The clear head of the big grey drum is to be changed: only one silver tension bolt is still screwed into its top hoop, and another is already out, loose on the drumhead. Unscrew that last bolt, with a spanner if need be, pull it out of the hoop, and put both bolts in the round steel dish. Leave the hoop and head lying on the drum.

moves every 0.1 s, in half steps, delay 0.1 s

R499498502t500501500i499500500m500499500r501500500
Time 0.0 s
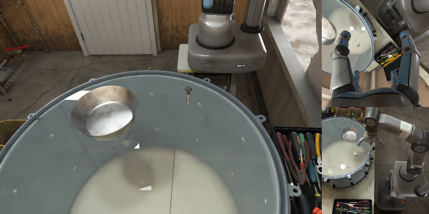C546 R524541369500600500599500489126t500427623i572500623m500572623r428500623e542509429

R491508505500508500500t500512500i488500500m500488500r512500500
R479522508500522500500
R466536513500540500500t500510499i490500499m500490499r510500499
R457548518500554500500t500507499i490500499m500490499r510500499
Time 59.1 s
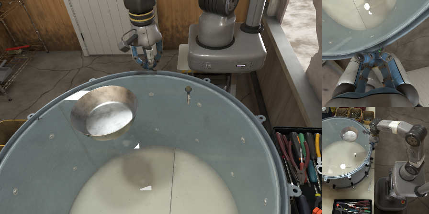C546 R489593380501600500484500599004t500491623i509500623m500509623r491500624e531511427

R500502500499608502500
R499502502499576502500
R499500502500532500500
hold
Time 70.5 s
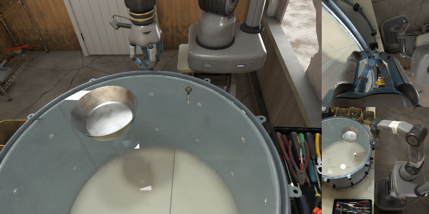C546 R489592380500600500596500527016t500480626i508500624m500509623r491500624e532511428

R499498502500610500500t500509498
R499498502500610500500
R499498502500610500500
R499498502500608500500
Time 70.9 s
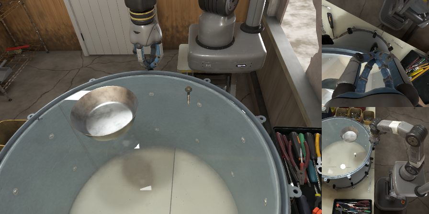C546 R489592380500600500585501447006t500490624i508500623m500509623r491500623e532511428

R499498502500608500500
R499498502498610499500
R499498502498610499500
R499500502500608500500
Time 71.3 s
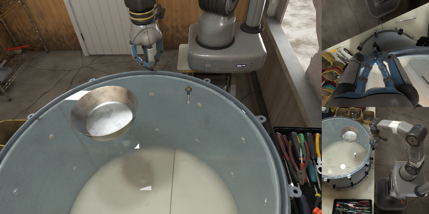C546 R489592380500600500518500402005t500491624i508500623m500509623r491500623e532511428

R499500502500610500500
R499498502500610500500
R501498503500610500500
R501498503500608500500
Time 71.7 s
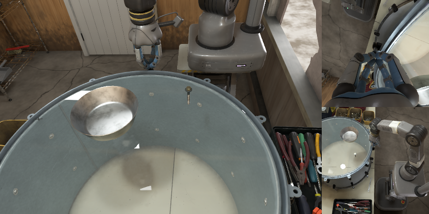C546 R489592380500600500439500421005t500491624i508500623m500509623r491500623e532511428

R499498502500608500500
R499498502498610499500
R499498502498610499500
R499498502500610500500
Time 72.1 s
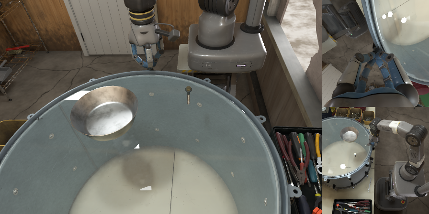C546 R489592380500600500400500492005t500491624i508500623m500509623r491500623e532511428

R500498500500608500500
R500498500500608500500
R499498502500610500500
R501498503500610500500
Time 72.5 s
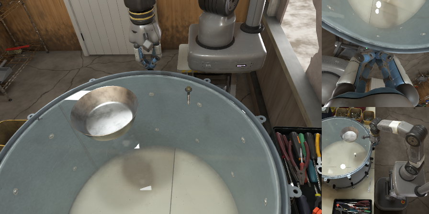C546 R489592380500600500427500568005t500491624i508500623m500509623r491500623e532511428

R501498503500610500500
R499500502500610500500
R499500502500608500500
R499500502500600500500
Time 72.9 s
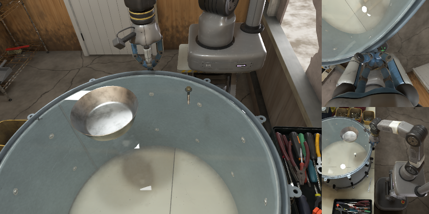C546 R489592380500600500502500600005t500491624i508500623m500509623r491500623e532511428

R499500502500564500500
hold
hold
hold
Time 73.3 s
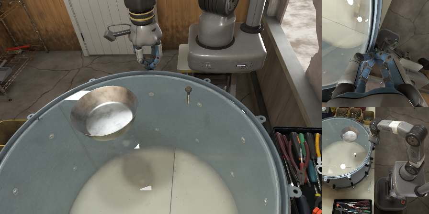C546 R489592380500600500549500587005t500491624i508500623m500509623r491500623e532511428

R499506502
R499514502500492500500
R501510503500454500500m500499500
R502508501500412500500i502500501m500498500
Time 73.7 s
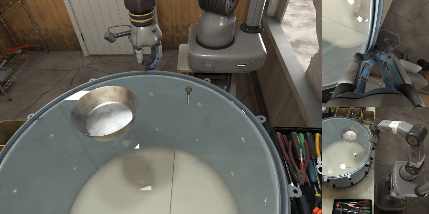C546 R489593380500600500542500591005t500491624i507500622m500509623r491500623e531511427

R502508501500394500500t500502499i503500502m500497500r502500499
R502508501500390500500t500503499i504500503
R500508500503390499500t500504499m500496499r503500499
R500508500503388499500i505500504m500496498
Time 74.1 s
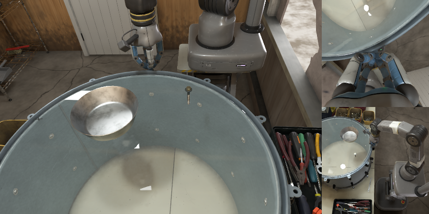C546 R489593380499600499466500594004t500491623i509500623m500509624r491500623e532511428

R500508500501388498500
R500508500501390498500t500499500i495500497m500499499r501500500
R500508500500390500500t500499499m500499498
R500508500500388500500m500498498
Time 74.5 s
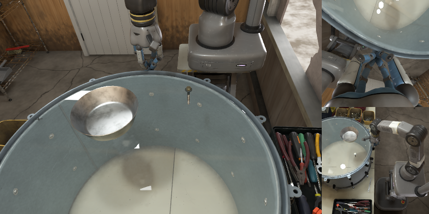C546 R489593380500600500408500538005t500491624i510500625m500509624r491500623e531511427

R500506500501388498500t500500498i496500496m500497497
R498506499501388498500t500501499i495500496m500496499
R498506499501388498500t500502499i493500495m500495499r502500499
R500506500500390500500
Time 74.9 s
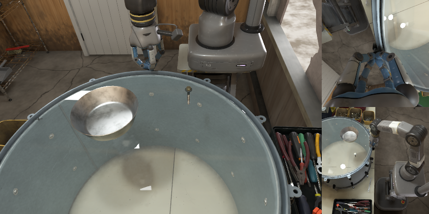C546 R489593380500600500410500456005t500491622i509500622m500509622r491500623e531511427

R500506500500390500500
R500506500501388498500t500501502i500500503m500500501
R500506500503388499500t500502502i498500502r504500499
R500506500500390500500t500503502i496500501r505500499
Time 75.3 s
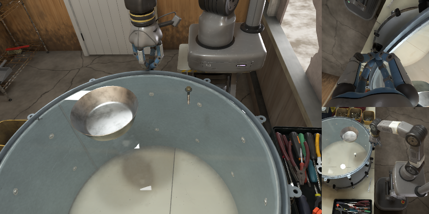C546 R489593380500600500472500404005t500490624i507500622m500509624r490500623e531511427

R500508500500390500500t500504500i499500502r506500499
R497510501500388500500t500505498i501500502r507500498
R498510499503388499500t500506495i502500502m500499499r507500497
R498512499502390501500
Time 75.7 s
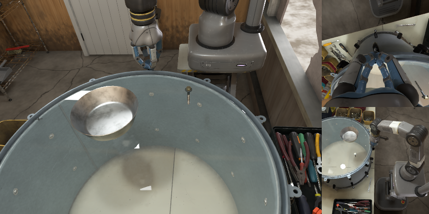C546 R489593380500600500552500415005t500491625i507500624m500510624r492500624e532511428

R500512500500390500500
R500512500501388498500t500500499i502500499r498500499
R498512499501388498500i506500499r497500499
R498510499500388500500i508500500r496500499
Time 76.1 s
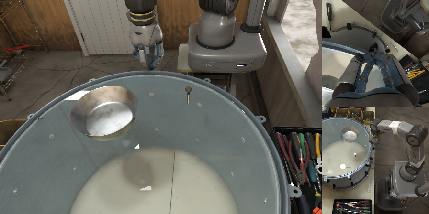C546 R489593380500600500598500481005t500491623i507500623m500510624r493500622e531511427

R500508500500390500500i507500501m500498499r495500501
R500506500500396500500i504500503m500497499r495500503
R499496502500436500500t500502500i498500501m500495498r498500503
R499488502500484500500
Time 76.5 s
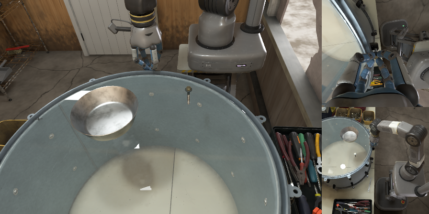C546 R489594380500600500584500554007t500490624i514500624m500510624r488500624e531511427

R499488502500542500500t500502499i494500499m500498499r505500499
R499492502500586500500m500499499
R499496502500604500500m500501500
R499498502500608500500r502500499
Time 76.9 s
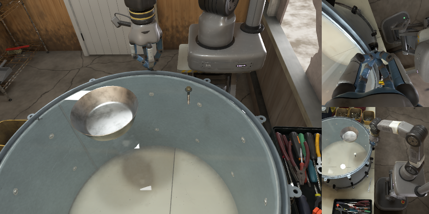C546 R489592380500600500598500517002t500492623i510500624m500507623r490500624e532511428

R500498500500610500500
R500498500500610500500
R501498503500610500500
R501498503500610500500
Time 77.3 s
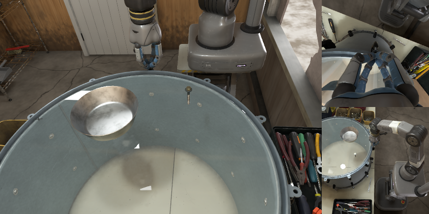C546 R489592380500600500579501439003t500492623i509500624m500508623r491500624e532511428

R499498502500610500500
R499500502500608500500
R499500502498608499500
R499498502498610499500
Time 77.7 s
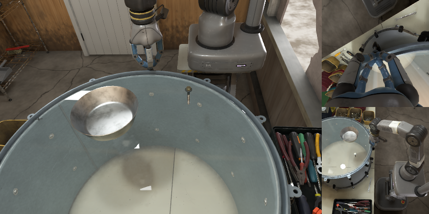C546 R489592380500600501508501400003t500492623i509500624m500508623r491500624e532511428

R499498502500610500500
R499498502500608500500
R499498502500608500500
R499498502500610500500
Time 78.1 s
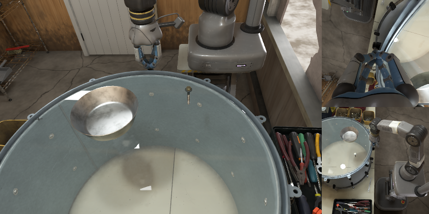C546 R489592380500600500431500427003t500492623i509500624m500508623r491500624e532511428

R499498502500610500500
R501498503498610499500
R501498503498610499500
R499498502500608500500
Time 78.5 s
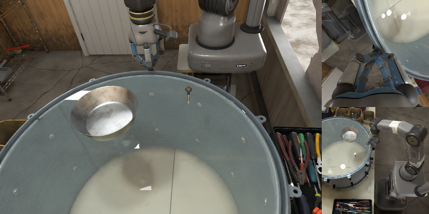C546 R489592380500600500400500503003t500492623i509500624m500508623r491500624e532511428

R499498502500608500500
R499500502500610500500
R499500502500610500500
R499498502500608500500
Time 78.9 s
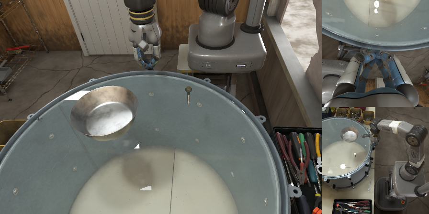C546 R489592380500600500435500576003t500492623i509500624m500508623r491500624e532511428

R499498502500608500500
R499498502500610500500
R501500503500610500500
R501500503500602500500
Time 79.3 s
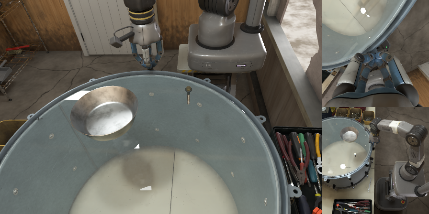C546 R489592380500600500512500599003t500492623i509500624m500508623r491500624e532511428

R500500500500564500500
hold
hold
hold
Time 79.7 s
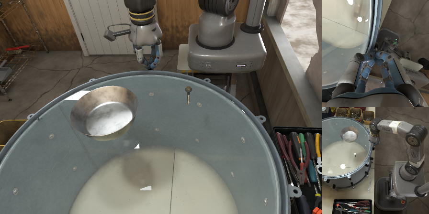C546 R489592380500600500549500587003t500492623i509500624m500508623r491500624e532511428

R499506502
R499512502500492500500
R499510502500454500500m500500501
R499510502500412500500i498500498m500502502
R497510501500394500500t500499501i497500498m500503504
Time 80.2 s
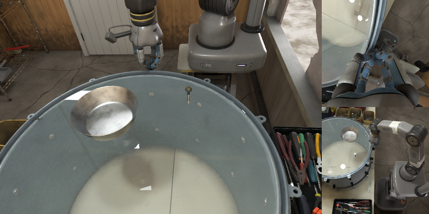C546 R490593380500600500535500594002t500492623i509500624m500507622r491500624e531511427

R498510499500390500500i496500498
R498510499500388500500i495500498
R497510497500388500500i497500499m500506504
R499510497501390498500
